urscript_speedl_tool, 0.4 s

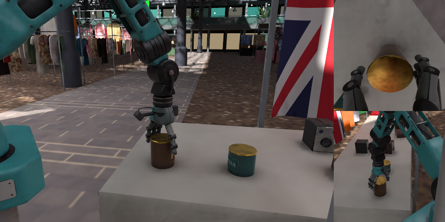R -12 302 692, 0 100 0, -57 0 82, 103, tips 0 -60 122, 19 58 123, 0 58 123, -19 58 123. Camera 374, 0 27 96, 100 0 0

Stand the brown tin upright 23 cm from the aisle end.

speedl(in_tool([0.000, 0.001, 0.003, 0.00, 0.00, 0.00]), a=5)
rq_move(43)
set_thumb([0.000, 0.019, 0.001])
set_index([0.000, -0.022, 0.001])
set_middle([0.000, -0.022, 0.001])
set_ring([0.000, -0.022, 0.001])
